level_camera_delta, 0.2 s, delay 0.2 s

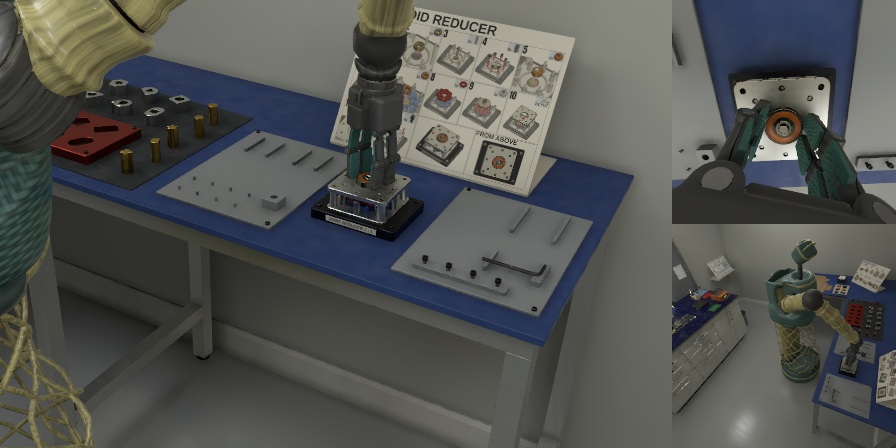R 89 644 1307, 1 100 0, 67 0 -75, 45. Base. Camera 722, 2 50 87, 100 -5 0

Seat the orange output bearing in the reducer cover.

R499504500500500501515 B500500500
